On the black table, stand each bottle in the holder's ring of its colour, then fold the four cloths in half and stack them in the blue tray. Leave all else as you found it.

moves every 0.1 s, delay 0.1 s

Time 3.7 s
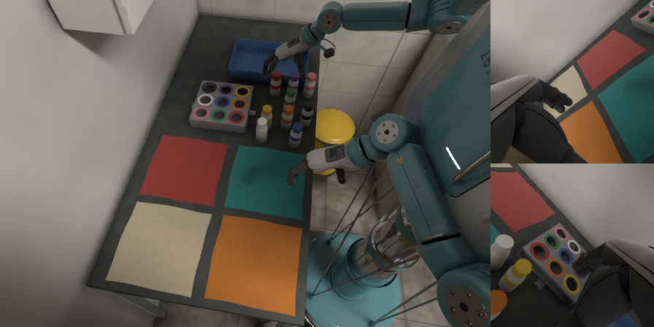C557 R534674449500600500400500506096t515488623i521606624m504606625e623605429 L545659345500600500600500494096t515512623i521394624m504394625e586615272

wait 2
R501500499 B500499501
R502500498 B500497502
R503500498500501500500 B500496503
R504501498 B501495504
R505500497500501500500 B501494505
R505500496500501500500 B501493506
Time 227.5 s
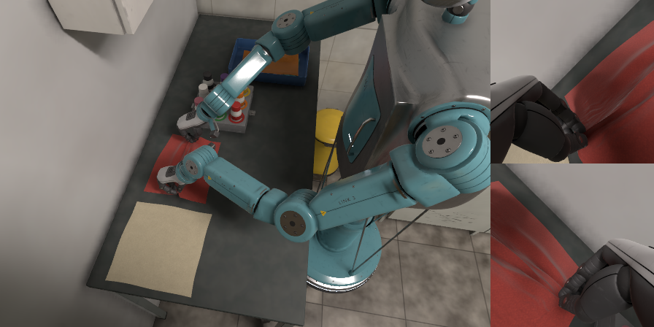C557 R457711413500600502401500517000t515543623i519550625m504552625e535635451 L449711366499600497599500484000t515461624i520448625m504451623e532655320

R500489501 L500488500
R500492500m500494497 L499491500
R500495500 L499495500
R500497500 L500497500
hold
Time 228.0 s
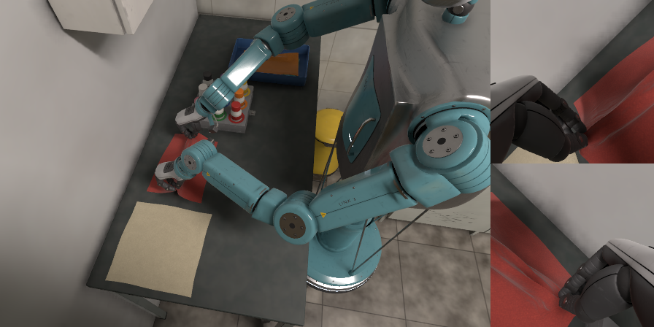C557 R457706413500600502401500517000t514543623i519550625m504552624e534633453 L449706366499600497599500484000t515461624i521448625m504451623e532654319

hold
hold
R500500500
R500495500e504501498 L500496500e502496503
R500488500e509502496 L500488500e505490506
R500480500e512498494 L500479500e506484508
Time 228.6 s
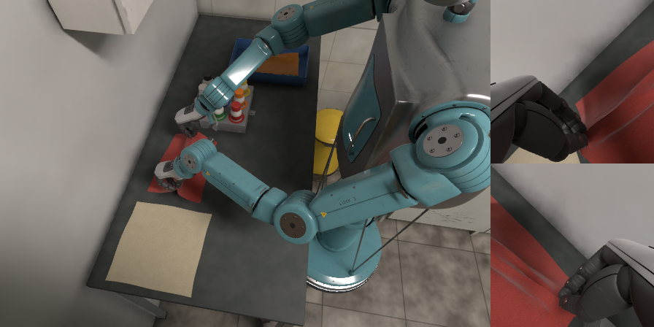C557 R457703413500600502401500517000t514543623i519550625m504552624e535633453 L449704366499600497599500484000t515461624i521448625m504451623e532654319

R500475500e512495493 L500475500e506481508
R500474500e511492493 L500474500e505480507
R500478500e509489493 L500477500e505480506
R500480500e507487493 L500480500e504480505
R500481500e507487493 L500481500e504480505
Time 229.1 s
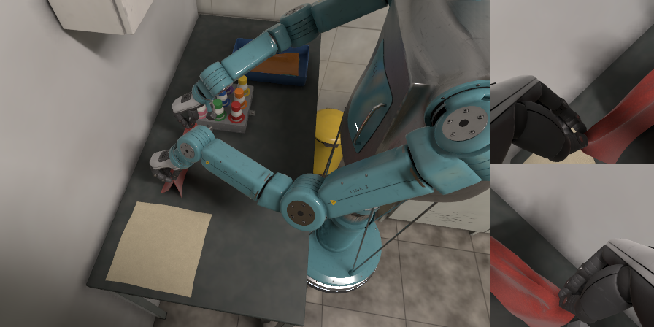C557 R457691413500600502401500517000t514543622i519550625m504552624e540630450 L449691366499600498599500484000t515461624i521448625m504451623e534644323

R500482500e507487492 L500482500e504480505
R500482500e507486492 L500481500e504480505
R500482500e507486491 L500482500e504480506
R500484500e507487489 L500484500e504480506
R500488500e507488487 L500489500e504481507
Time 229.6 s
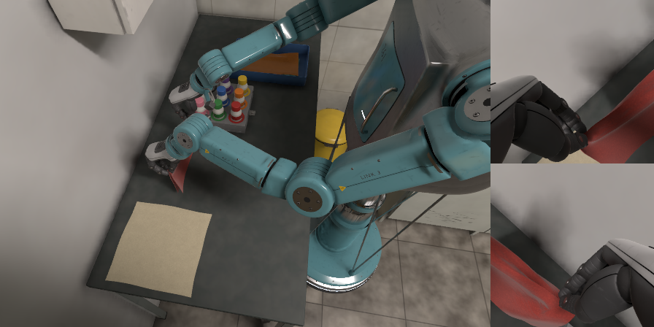C557 R457681413500600502401500517000t514543622i519550625m504552624e543623446 L449681366499600498599500484000t515461624i521448625m504451623e536634326

Re506495489 L500495500e503489506
hold
R500501500
hold
hold
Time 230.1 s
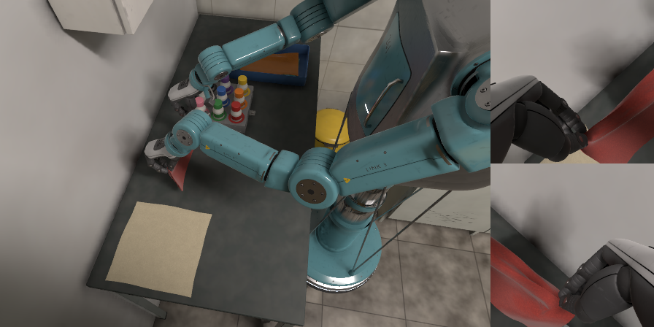C557 R457679413500600502401500517000t514543622i519550625m504552624e545620441 L449679366499600497599500484000t515461623i521448625m504451623e537629328

hold
hold
hold
hold
hold
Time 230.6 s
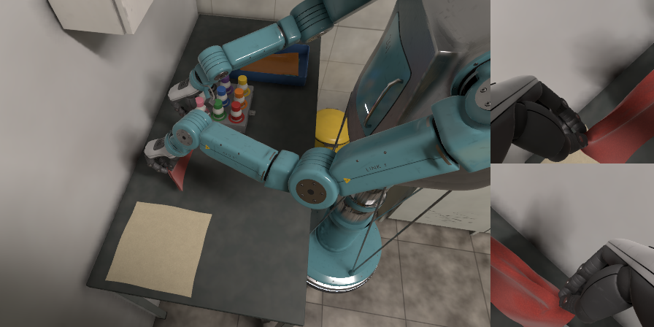C557 R457679413500600502401500517000t514543622i519550625m504552624e545620442 L449679366499600497599500484000t515461623i521448625m504451623e537629328

R502499499 L502499498500501500500
R505498497500501500500 L503498497
R509498494500502500500 L505498494500502500500
R511497491500503500500 L507497492500503500500e503504486
R514495489500504500500 L508496490500504500500e503503479
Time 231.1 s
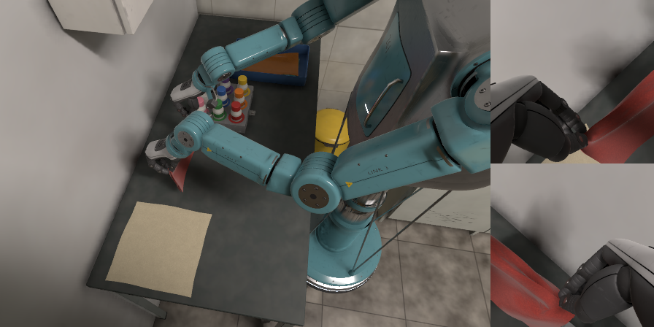C557 R460679411500600502402500519000t514543622i519550625m504552624e547622442 L451679364499600497598500481000t515461624i521448625m504451623e538630326

R518495486500505500500 L509494488500505500500e502502475
R521494484500505500500 L512494486500506500500e505504474
R524493481501506499500 L514494484500506500500
R525492480501507499500 L515493483500507499500
R527492478500507500500 L516492482500507499500
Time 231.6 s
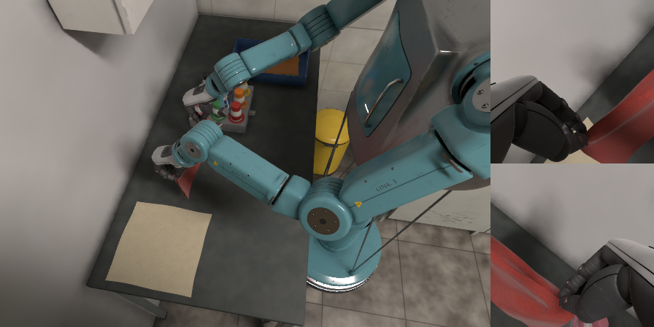C557 R470675403501600503404500528000t514543622i519550625m504552624e551626441 L456675357498600497596501472000t515461623i521448625m504451623e541632314

R527492479500507500500e505505495 L515491483500507500500
R527492478500507500500e499499498 L515492483500507500500
R526492478500508499500e495495498 L516492483500507499500
R526492478500507499500e493494496 L516492483500507499500
R526492478500507499500e493492494 L516492483500508500500
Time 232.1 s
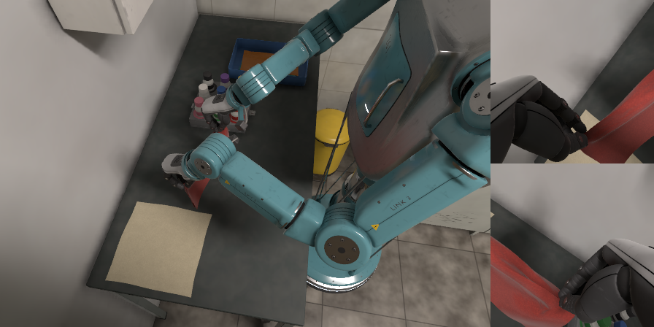C557 R484671392500600502409500541000t514543622i519550625m504552624e553628439 L465671348498600497592500460000t515461623i521448625m504451623e547634301

R527492478500507499500e493491491 L515492483500508500500
R527492477500507499500e492490489 L515492483500507499500
R526492477500507500500e492490487 L516492483500507499500
R526492477500508500500e492489484 L516492484500507500500
R526492478500508499500e493488482 L516492484500507500500
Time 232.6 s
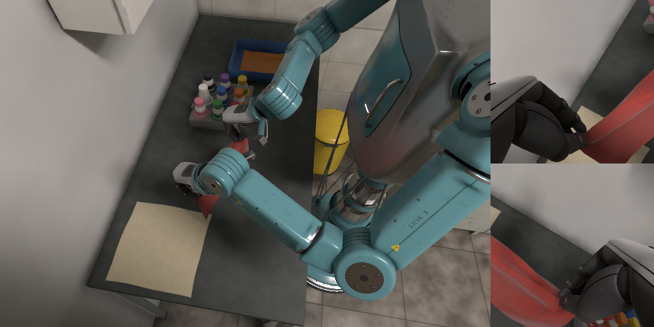C557 R498667380500600502415499552000t514543622i519550625m504552624e549624434 L473667339498600497585500448000t515461623i521448625m504451623e552632289

R526492478500507499500e493488481 L516492484501507499500
R524492479500506499500e494488481 L515492485501507499500
R521493481500506499500e495488482 L513494487500506500500
R518494483500505499500e491481484 L511494489500505500500
R515495487501504500500e489478487 L510496491500504499500
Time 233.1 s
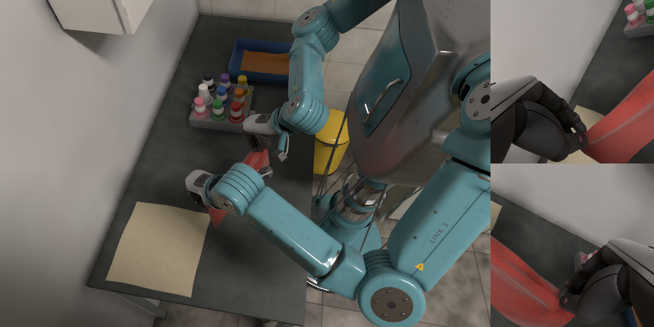C557 R511663369501600502422500562000t514543622i519550625m504552624e546618425 L481663332498600498579501438000t515461623i521448625m504451623e558629278

R512496490501504500500t503515494e491481489 L507496493500503500500
R509497492e495487491 L505498495500503500500
R506498494500502499500e498492494 L504498496
R503499497
Ri500487494
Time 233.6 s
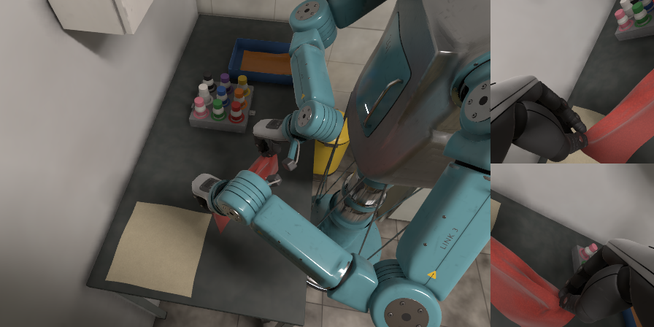C557 R516661365501600502425499566000t514543623i519550625m504552624e542610419 L484661329498600498575501434000t515461623i521448625m504451623e561626274

L500500500
hold
hold
hold
hold
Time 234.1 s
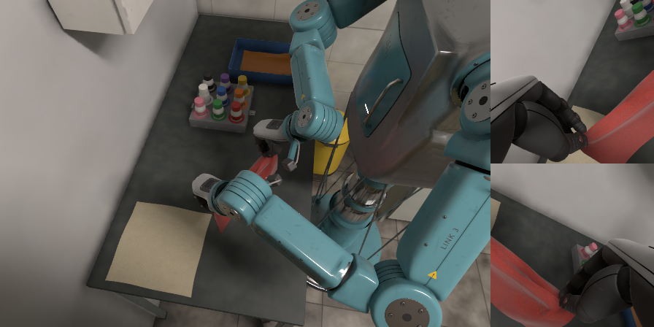C557 R516661365502600502425500566000t514543623i519550625m504552624e542610419 L484661329498600498575501434000t515461623i521448625m504451623e561626274

hold
hold
hold
hold
hold
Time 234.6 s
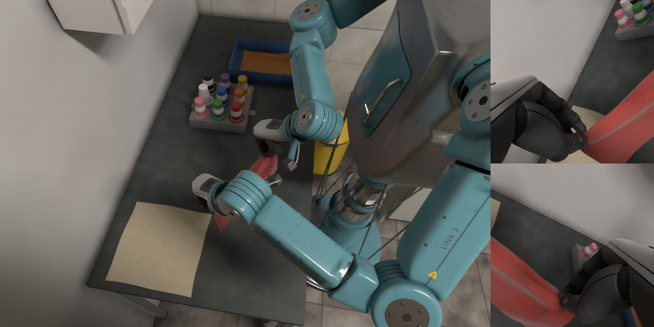C557 R516661365502600502425500566000t514543623i519550625m504552624e542610419 L484661329498600498575501434000t515461623i521448625m504451623e561626274

hold
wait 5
B500499496
B501496486
B503493472
B504490458
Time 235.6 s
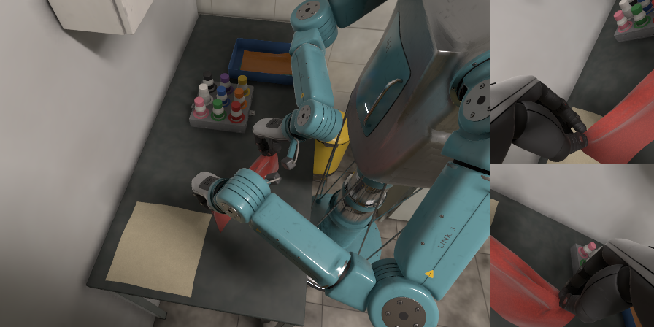C557 R516661367502600503426499568000t514543623i519550625m504552624e543610421 L483661331498600499574501433000t515461623i521448625m504451623e559626275

B504487446
B505484437
B505483431
B506482429
B506482430
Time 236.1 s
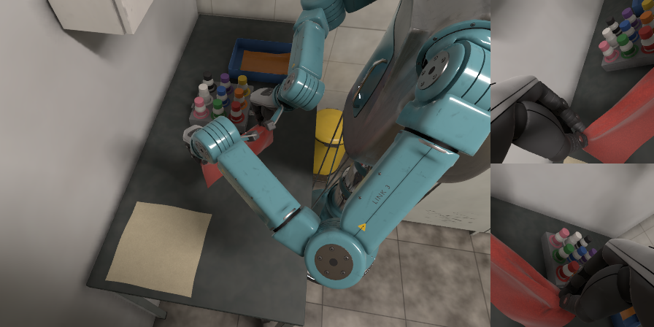C557 R514661394502600502442500581000t514543623i519550625m504552624e552610440 L475661366498600499559500419000t515461623i521448625m504451623e537626295

B505484434
B504486441
B504488451
B503491463
B502494477
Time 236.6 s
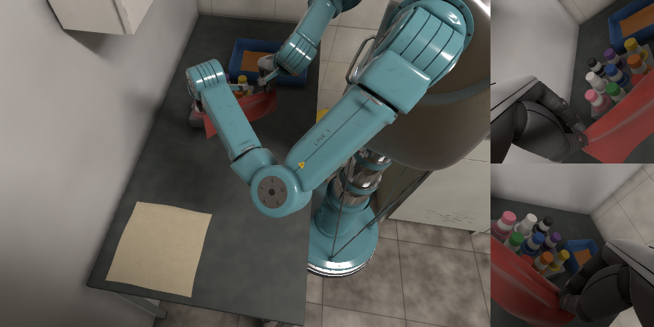C557 R519661424502600501463500593000t514543623i519550625m504552624e567610460 L475661406497600499538500407000t515461623i521448625m504451623e518626322

B501498490
B502499490
B504497479
B507493463
B510490449
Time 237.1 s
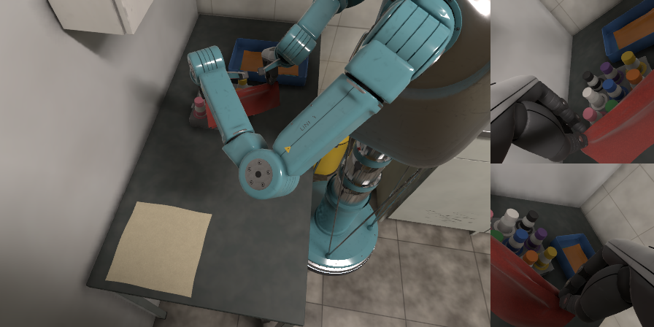C557 R521661431503600502470499595000t514543623i519550625m504552624e571610465 L475661417497600500531501405000t515461623i521448625m504451623e513626331

B512489439
B513488433
B514487429
B514487428
B513487432
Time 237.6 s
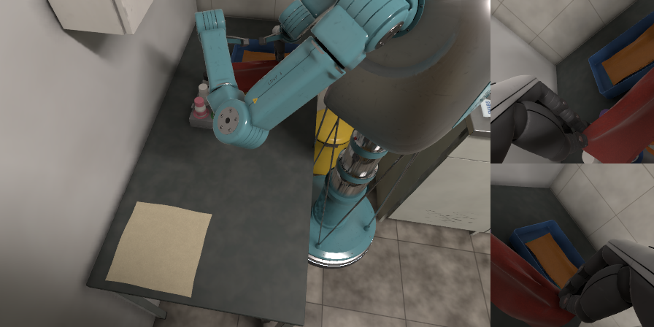C557 R530661459503600501492500600000t514543623i519550625m504552624e587610480 L482661455497600500508500400000t515461623i521448625m504451623e499626363

B512489439
B510491448
B507493460
B505495474
B502498488
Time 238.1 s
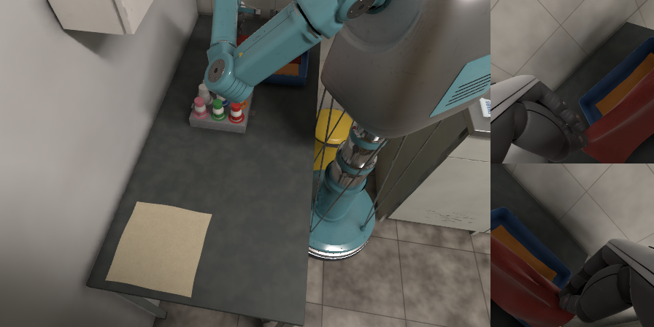C557 R544662483503600500514500599000t514543623i519550625m504552624e604610490 L497661489497600501487500401000t515461623i521448625m504451623e493626395

hold
hold
hold
hold
hold
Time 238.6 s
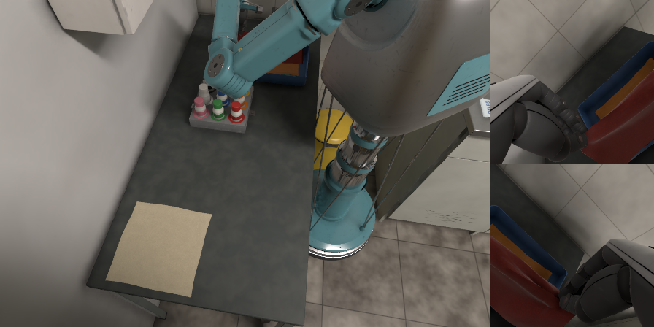C557 R546661484503600500516500599000t514543623i519550625m504552625e606610491 L499661492498600501485501401000t515461623i521448625m504451623e493626398

hold
hold
hold
hold
hold
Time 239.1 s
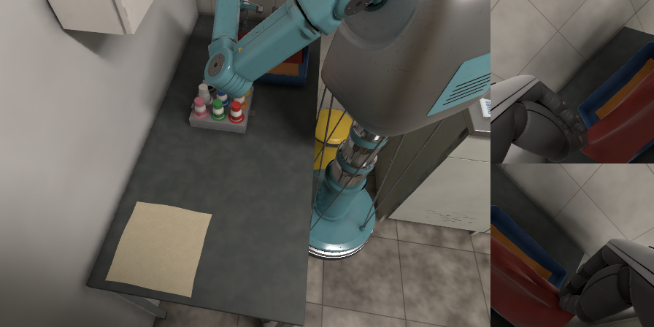C557 R546661484503600500516500599000t514543623i519550625m504552625e606610491 L499661492498600501485501401000t515461623i521448625m504451623e493626398

hold
hold
hold
hold
hold
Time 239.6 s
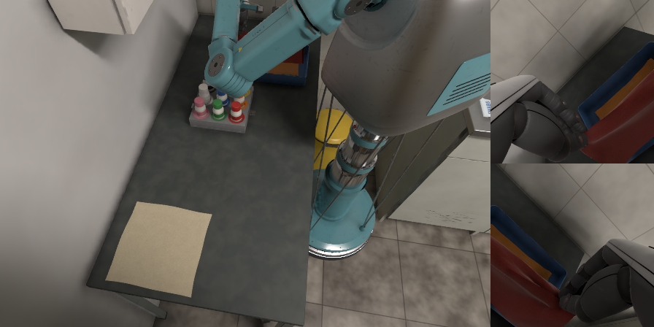C557 R546661484503600500516500599000t514543623i519550625m504552625e606610491 L499661492498600501485501401000t515461623i521448625m504451623e493626398

hold
hold
hold
hold
R500501498 L500501499
